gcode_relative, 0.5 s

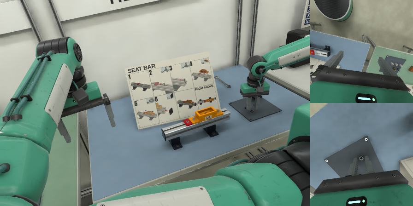R 571 -160 894, 0 0 -100, 37 93 1, 22. L 419 533 1178, 0 0 -100, 0 100 0, 110. Base. Camera -79 482 1520, 81 -23 -54, -36 -92 -15

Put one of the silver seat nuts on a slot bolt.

T1 G91 G1 X0.3 Y0.1 Z-13.2 A-0.1 B0.0 C0.2 S22.5
